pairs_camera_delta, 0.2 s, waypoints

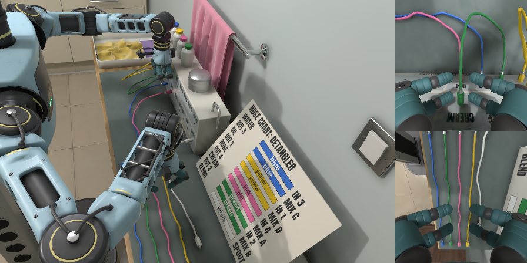R -99 147 817, -10 71 69, 94 -17 31, 24, tips 19 -20 109, 19 20 109, -19 20 109, -19 -20 109. L -142 -208 1172, -10 71 69, -32 -68 66, 23, tips 19 19 109, 19 -20 109, -19 -20 109, -19 19 109. Base. Camera 1590, 10 -71 -69

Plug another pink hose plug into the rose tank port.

R: position x=+0 y=+0 z=+0 thumb thumb_x=+0 thumb_y=+0 thumb_z=+0 index index_x=+0 index_y=+1 index_z=-1 middle middle_x=+0 middle_y=+0 middle_z=+0 ring ring_x=+0 ring_y=-1 ring_z=-1 | L: position x=-2 y=-9 z=-12 grip=+1 thumb thumb_x=+0 thumb_y=+0 thumb_z=+0 index index_x=+0 index_y=+0 index_z=+0 middle middle_x=+0 middle_y=+0 middle_z=+0 ring ring_x=+0 ring_y=+0 ring_z=+0 | base forward=+0 left=+0 turn_left=+0.0
